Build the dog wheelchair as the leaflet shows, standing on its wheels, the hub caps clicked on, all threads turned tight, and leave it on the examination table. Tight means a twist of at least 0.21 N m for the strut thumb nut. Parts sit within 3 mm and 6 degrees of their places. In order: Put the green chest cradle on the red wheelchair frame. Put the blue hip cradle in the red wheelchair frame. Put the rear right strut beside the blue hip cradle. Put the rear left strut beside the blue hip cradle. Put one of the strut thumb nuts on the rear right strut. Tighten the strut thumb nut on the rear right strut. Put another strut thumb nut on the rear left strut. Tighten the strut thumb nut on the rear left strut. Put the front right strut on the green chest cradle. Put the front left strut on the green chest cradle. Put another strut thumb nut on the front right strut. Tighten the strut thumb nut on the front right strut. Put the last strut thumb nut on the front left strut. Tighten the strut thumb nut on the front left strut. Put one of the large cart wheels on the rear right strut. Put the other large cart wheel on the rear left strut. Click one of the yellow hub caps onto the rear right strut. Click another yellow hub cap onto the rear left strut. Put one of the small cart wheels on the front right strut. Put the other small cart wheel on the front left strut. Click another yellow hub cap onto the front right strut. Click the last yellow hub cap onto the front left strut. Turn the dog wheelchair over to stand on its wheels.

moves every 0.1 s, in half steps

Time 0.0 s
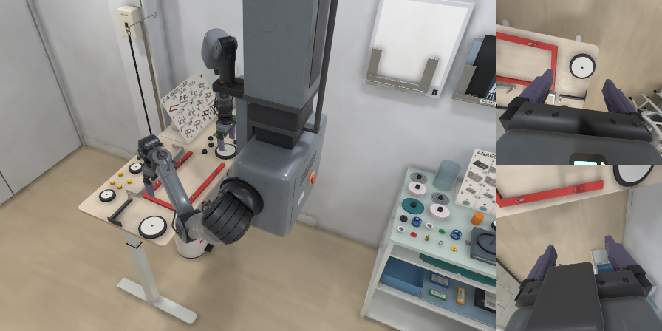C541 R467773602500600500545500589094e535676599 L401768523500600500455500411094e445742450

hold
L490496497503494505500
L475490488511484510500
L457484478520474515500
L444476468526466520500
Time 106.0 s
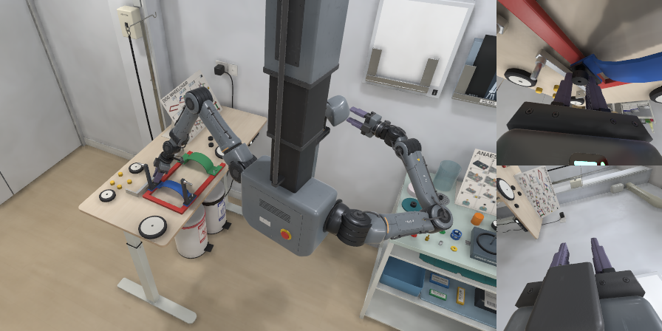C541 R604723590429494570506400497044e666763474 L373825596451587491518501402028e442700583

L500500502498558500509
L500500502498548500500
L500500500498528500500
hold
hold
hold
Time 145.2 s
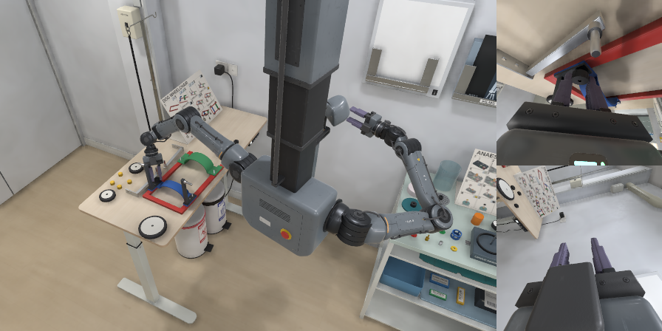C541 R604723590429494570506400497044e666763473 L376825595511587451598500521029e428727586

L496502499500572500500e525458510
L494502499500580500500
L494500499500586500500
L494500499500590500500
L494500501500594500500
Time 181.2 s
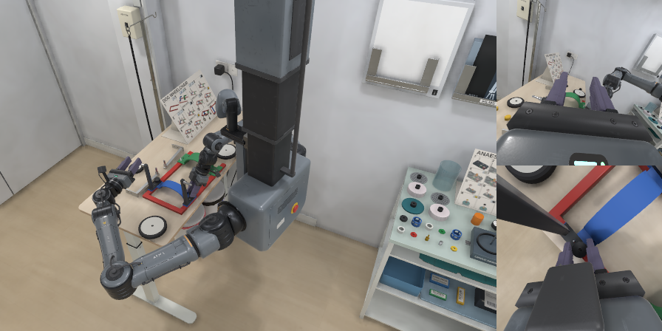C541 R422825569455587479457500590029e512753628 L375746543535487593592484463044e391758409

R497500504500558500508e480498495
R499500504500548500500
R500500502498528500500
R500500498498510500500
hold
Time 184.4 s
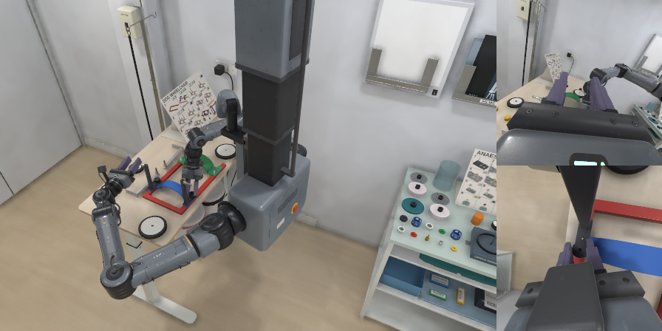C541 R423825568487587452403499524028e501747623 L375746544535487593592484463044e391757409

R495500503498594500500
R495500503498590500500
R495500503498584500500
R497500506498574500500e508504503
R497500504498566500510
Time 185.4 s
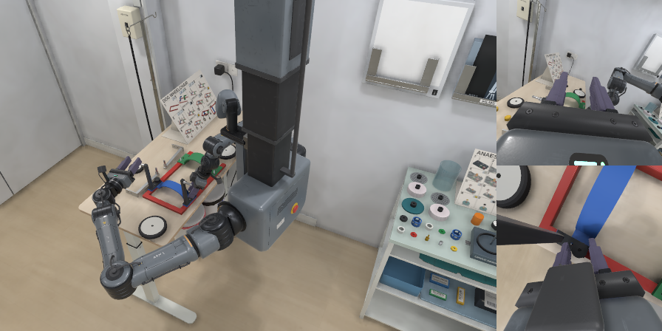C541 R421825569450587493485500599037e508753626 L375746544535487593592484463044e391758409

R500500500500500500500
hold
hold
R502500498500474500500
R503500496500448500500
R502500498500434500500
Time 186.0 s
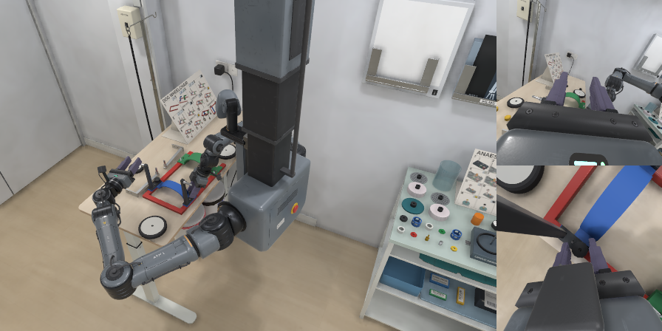C541 R422825569454587480460500592037e511754627 L375746544535487593592484463044e391758409

R501500496500426500500e506490503
R501500494500414500500
R503500496500404500500
R506500497500398500500e443466476
R506498497500394500500
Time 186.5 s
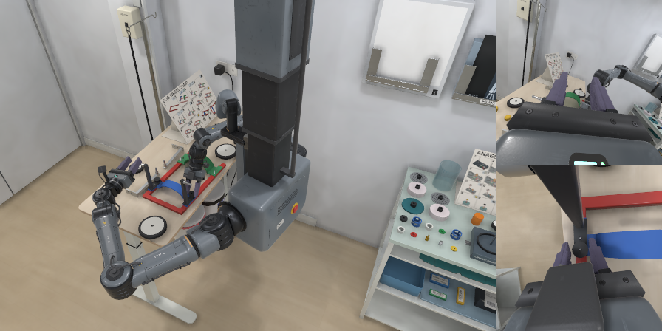C541 R423825568486587452404500527037e505749625 L375747544535487593592484463044e391758409

R506498499500394500500
R504498499498400500488e394442419
R506500499500410500500
R506500501500420500500
R506502503500430498500
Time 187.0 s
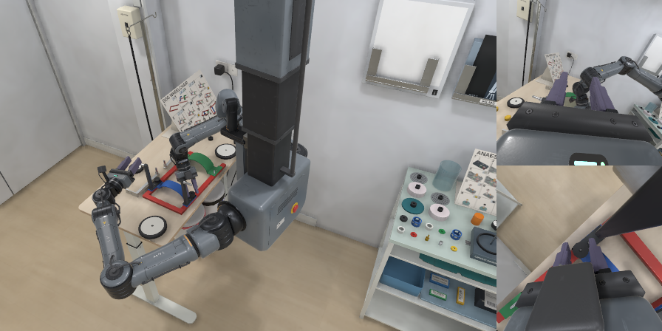C541 R424825568528586458417500444032e478735604 L375746544535487593592484463044e391757409

R502500502502446500500
R500500500502488500500
R498502500500530500493
R498500500500552500500
R498502500500562500500
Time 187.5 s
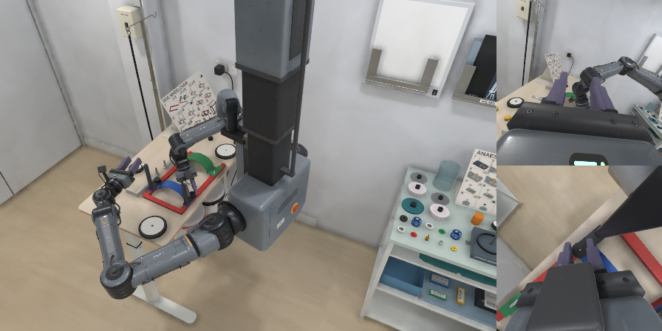C541 R424825568523587455411500455028e478735603 L375746544535487593592484463044e391757409

R498502500500572500500
R496502499500580500500e588544581
R496502501500588500500
R496502501500592500500
R495502503500594500500
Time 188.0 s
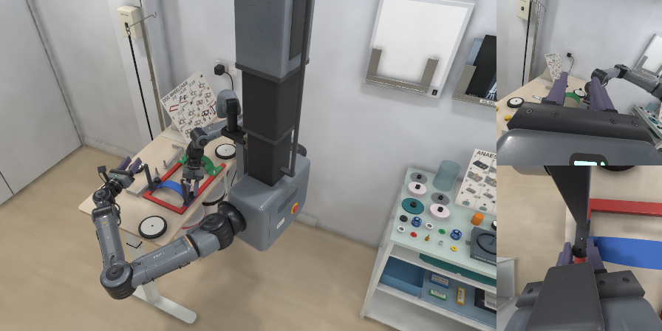C541 R423825568484587453405500532028e501748623 L375746544535487593592484463044e391757409

R495502503500594500500e564534531
R495500505498590500500 Le500504502
R497500506498584500500
R497500506500576500500e508510503
R497500504500566500510
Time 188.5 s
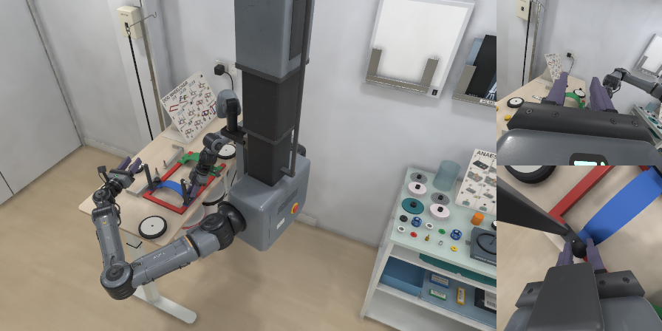C541 R422825569455587479457499590028e512754628 L375746544535487593592484463044e391758409

R499500504498558500508
R499500504498550500500
R500500502500528500500
R500500500500508500500
R500500500
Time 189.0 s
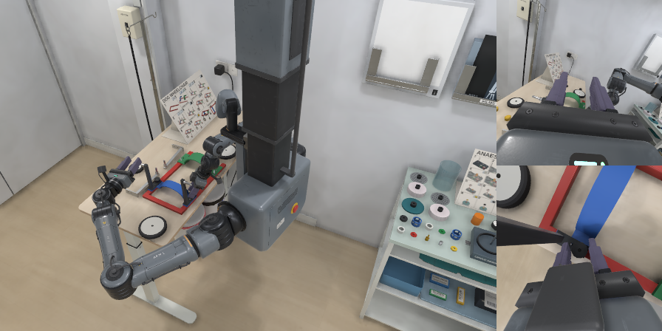C541 R422825569450587493485500599036e508755626 L375746544535487593592484463044e391758409

R500500500500500500500
hold
hold
R500500498500474500500e515496506
R501500496500448500500
R502500498500434500500
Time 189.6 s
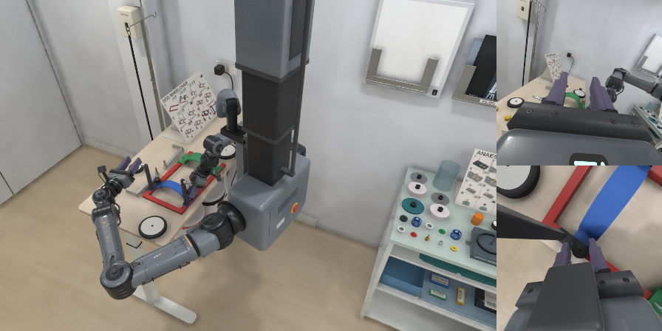C541 R421825569453587483467500594036e511754627 L375746544535487593592484463044e391757409

R503502496500426500500
R503500494500414500500e488482496
R505500495500404500500
R504498499500398500500
R505498497500392500500
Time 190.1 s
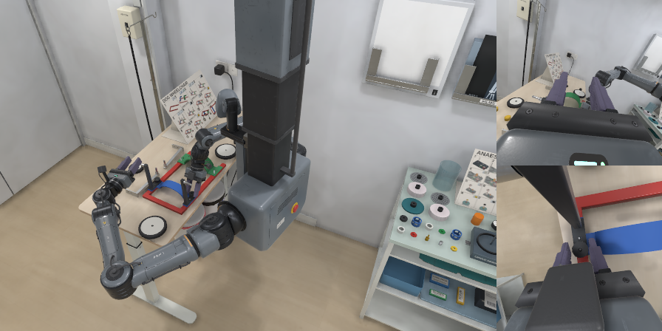C541 R423825568481587454407500537036e505750625 L375746544535487593592484463044e391758409

R505498497500394500500e400444437
R506500499500400500488
R506500501500410500500
R506500501500420500500
R504500503500430500500
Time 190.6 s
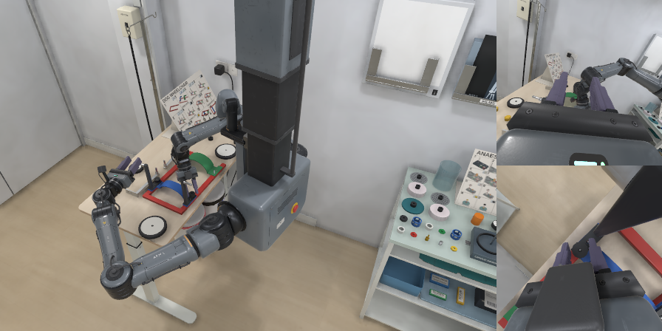C541 R424825568525587457413500450036e478736604 L375746544535487593592484463044e391758409

R502500502500446500500
R502500500500488500500
R500500498500530500493
R500500500500554500500e553522572
R498500500500562500500
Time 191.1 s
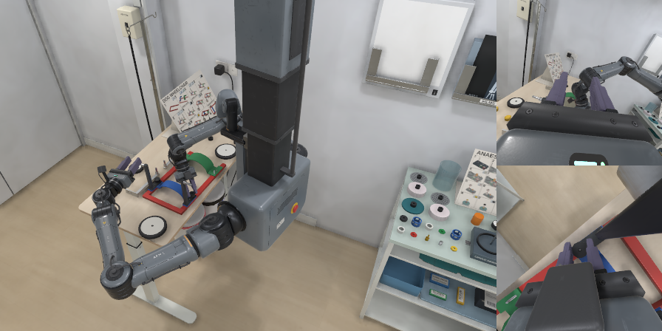C541 R424825568525587457414500449028e478735604 L375746544535487593592484463044e391758409

R498500500500572500500
R498502500500580500500
R496502499500588500500
R496502501500594500500
R495500503498594500500e582540546
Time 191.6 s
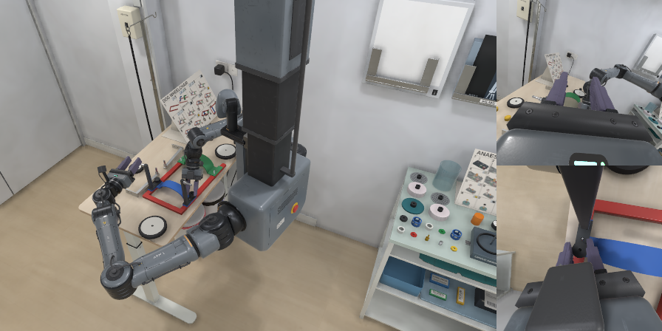C541 R423825568487587452403499524028e501749623 L375746544535487593592484463044e391758409

R495500503498594500500
R495500503498590500500
R497500506498584500500
R497500506498576500500
R497500506498566500510e491498495
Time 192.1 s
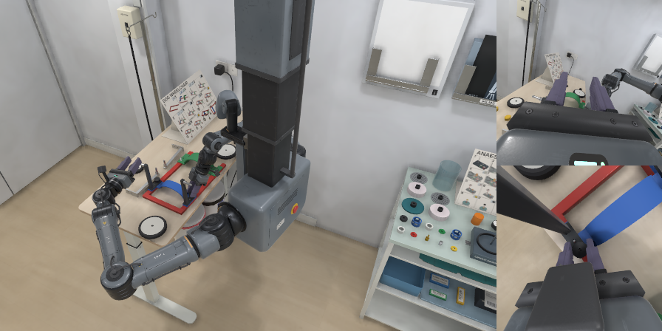C541 R422825569456586476451499587028e512756628 L375746543535487593592484463044e391758409

R499500504498558500509
R499500504498550500500
R499500504498530500500
hold
hold
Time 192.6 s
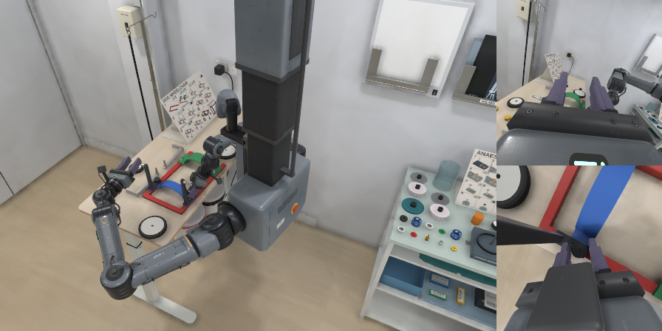C541 R421825570450586493486500599037e508755626 L375746544535487593592484463044e391758409

hold
hold
hold
hold
R500500498500474498500
R501500496500448498500
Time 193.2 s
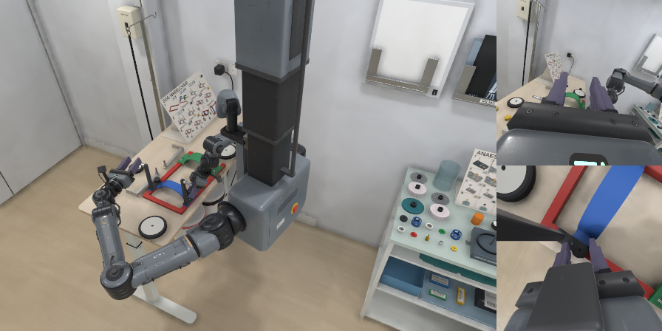C541 R422825569452587486472500596037e509755627 L375746544535487593592484463044e391758409

R503500496500434500500
R503500496500426502500
R503500496500414500500e488480496
R503500496500404500500
R503498496500398500500
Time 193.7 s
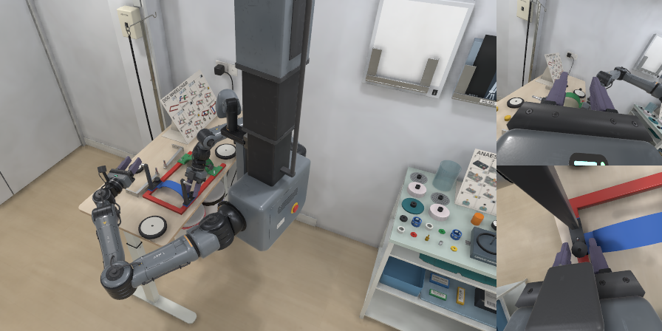C541 R422825568477587456411500546037e508752627 L375746544535487593592484463044e391758409

R506500497500394500500
R506498497500396500500e403446442
R506500499500400500487
R506500501500410500500
R506500501500420500500
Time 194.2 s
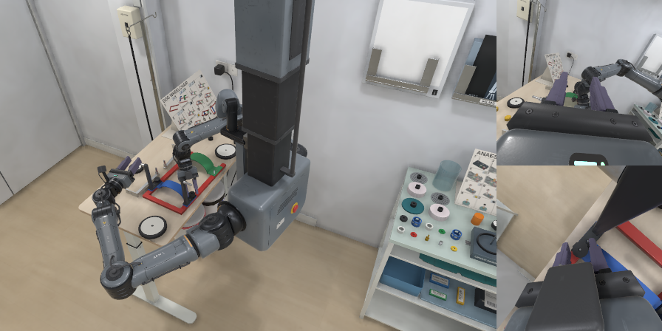C541 R424825568521587455410500457031e483739609 L375746544535487593592484463044e391758409

R504500501500430500500
R504500503500444500500
R502500500500486500500
R500500498502530500495e530508545
R500500500500554500500
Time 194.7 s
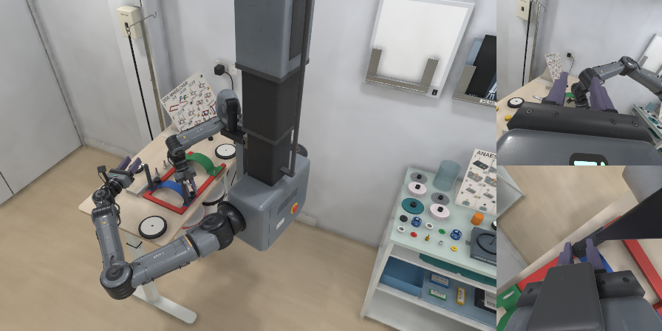C541 R424825568528587459417500444027e475734599 L375746544535487593592484463044e391758409

R498500500500564500500
R498500500500572500500
R496500499498578500500
R496500499498586500500
R494500501498592500500e591546559
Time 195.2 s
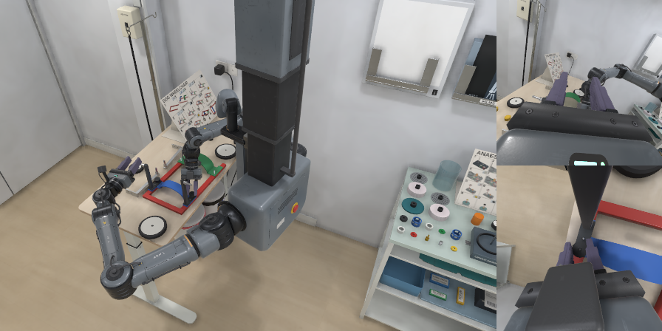C541 R423825568493587451401500515027e496747620 L375746544535487593592484463044e391758409

R494500501500596500500
R494500503500596500500
R495500503498590502500
R495500503498582502500e527514510
R495500503500574500500
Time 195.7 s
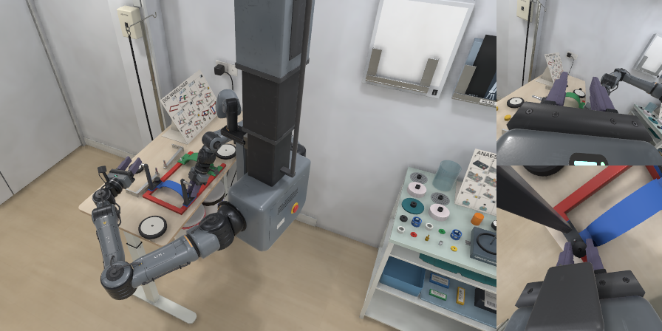C541 R422825569458587473446500584027e512755628 L375746544535487593592484463044e391758409

R497500504500566500510
R497500504500558500500
R497500504500548500500
R498500502500528502500
hold
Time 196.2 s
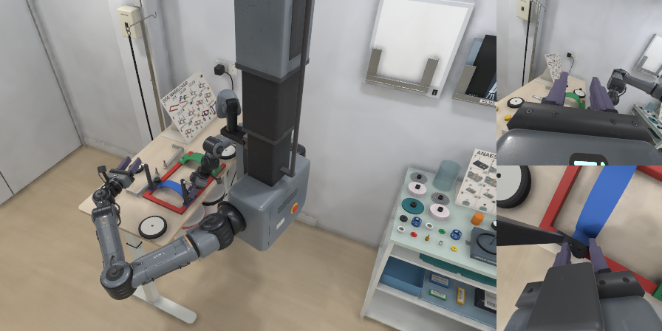C541 R421825569450586493485500599037e508756626 L375746544535487593592484463044e391758409

hold
hold
hold
R500500498500476498500
R503500496500448498500
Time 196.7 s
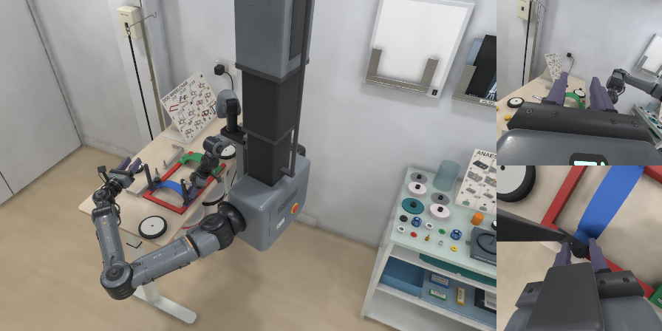C541 R421825569452587487472500596037e509756627 L375746543535487593592484463044e391758409

R502500498498434500500e525496510
R503500496498426500500
R503500496500414500500
R503500494500404500500e463474487
R503498496500396500500
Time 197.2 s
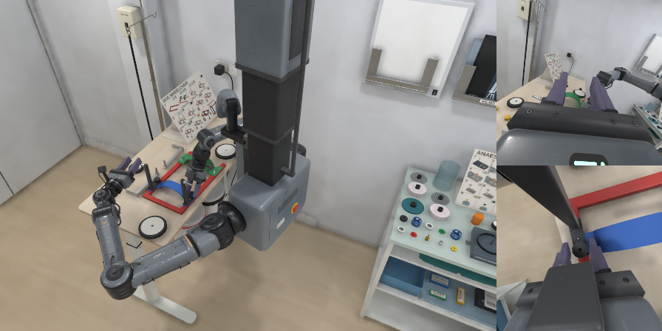C541 R423825568477587456411500546037e508753627 L375746544535487593592484463044e391758409

R504500499500392500500
R506500497498396500500
R506498497498400500487e397442425
R506498499500410500500
R504500503502420500500
